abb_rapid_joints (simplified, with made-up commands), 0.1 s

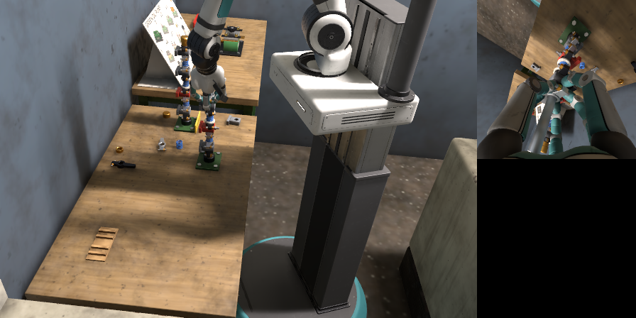R joints 15 20 143 -52 34 73, 321 -184 260, -18 -40 -90, 78 -62 12, 27, tips 0 -13 146, 24 -6 145, 10 16 147, -20 25 147, -27 -9 147. Torso joints 852. Base. Camera 618 1004 937, -26 -76 -60, -96 28 6
MoveAbsJ [15.1,19.6,142.5,-52.1,33.6,73.0], v10, fine, tool0;
g_MoveTo 26.8;
Set_thumb [0.0,-13.1,146.4];
Set_index [24.2,-5.9,145.1];
Set_middle [10.3,15.9,147.2];
Set_ring [-19.6,25.5,147.1];
Set_little [-27.5,-9.4,147.1];
Set_torso [852.1];
Set_base [0.0,0.0,0.0];

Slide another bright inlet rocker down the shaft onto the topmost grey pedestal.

MoveAbsJ [15.1,19.7,142.5,-52.5,33.6,73.3], v20, fine, tool0;
g_MoveTo 28.0;
Set_thumb [0.0,-13.3,145.8];
Set_index [24.8,-5.9,145.3];
Set_middle [11.3,15.9,147.2];
Set_ring [-20.6,26.5,147.1];
Set_little [-27.8,-9.2,147.0];
